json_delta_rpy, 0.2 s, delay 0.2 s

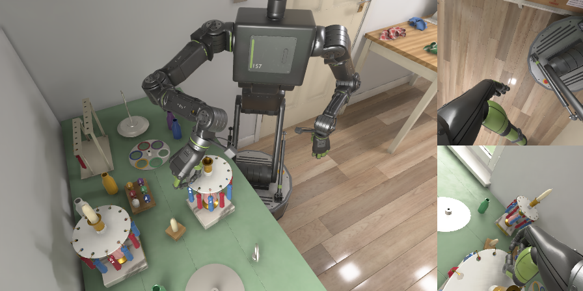R 584 -223 976, -4 -2 -100, 72 -69 -2, 3, tips 18 34 106, 18 59 109, 7 45 63, -10 43 56, -22 42 51. L 85 268 698, -78 7 -62, -62 -19 76, 96, tips 15 12 123, 21 -106 124, 4 -106 125, -13 -107 122, -28 -104 102. Base. Camera 1026 -65 1630, -68 -10 -73, -13 99 -1

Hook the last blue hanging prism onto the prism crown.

{"right": {"position": {"x": -0.8, "y": 0.0, "z": -3.5}, "grip": 0.00}}
